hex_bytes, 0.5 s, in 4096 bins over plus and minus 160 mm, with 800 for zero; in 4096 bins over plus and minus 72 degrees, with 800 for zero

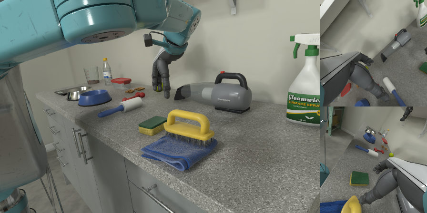R -11 140 634, -12 99 1, -29 -4 96, 87, tips 16 -4 125, 21 98 125, 4 97 126. L -172 -53 845, 0 100 0, -77 0 -64, 96, tips 15 12 123, 21 -106 124, 4 -106 125. Camera 291, -3 29 96, 99 11 0

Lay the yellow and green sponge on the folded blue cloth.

866A98BC681685C507187800800800800800800800800800800800800800800800000800800800800800800800800800
